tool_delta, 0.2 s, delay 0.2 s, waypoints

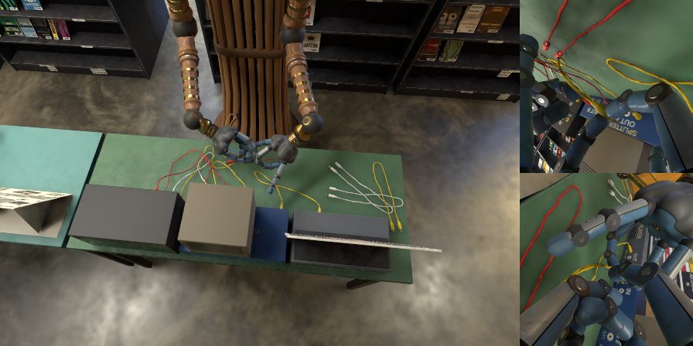R -65 1164 608, 83 40 -40, -17 -49 -86, 0, tips 0 15 156, 17 0 179, 0 -24 111, -17 0 179. L -23 1176 564, -68 66 -30, 68 73 7, 5, tips 0 13 161, 120 0 176, 0 -12 161, -123 0 175. Base. Camera 2061, -2 91 41, 100 3 0

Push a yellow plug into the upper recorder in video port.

R502501508495496506500t500504493i500500500m500498502r499501500 L500500500500500500495t500494496i500500500m500508494r494500496 B500500500
